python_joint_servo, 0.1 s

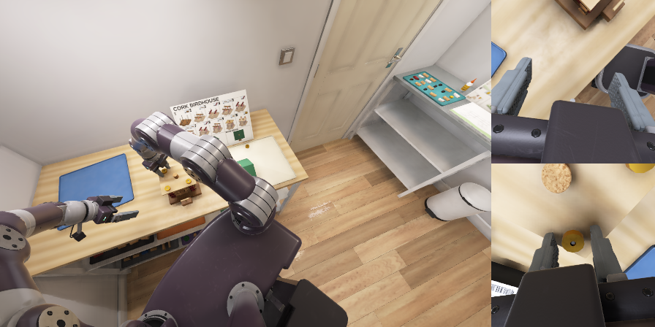R joints -5 57 23 59 0 42 172, 563 -144 131, 0 0 -100, -23 97 0, 41. L joints -3 29 45 71 45 43 -121, 492 62 209, 2 -48 -88, -100 -4 0, 94. Torso joints 881. Base. Head -52 59. Camera -14 -54 891, 32 -41 -85, -79 -61 0
right.servo_j([-0.090, 0.995, 0.393, 1.025, 0.000, 0.726, 3.000])
right.gripper.move(0.041)
left.servo_j([-0.049, 0.501, 0.779, 1.234, 0.780, 0.744, -2.104])
left.gripper.move(0.094)
torso.move(0.881)
base.move(0.000, 0.000, 0.000)
head.move(-0.915, 1.021)

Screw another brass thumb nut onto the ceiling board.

right.servo_j([-0.089, 0.992, 0.395, 1.028, 0.000, 0.725, 2.877])
left.servo_j([-0.049, 0.500, 0.780, 1.235, 0.781, 0.744, -2.104])
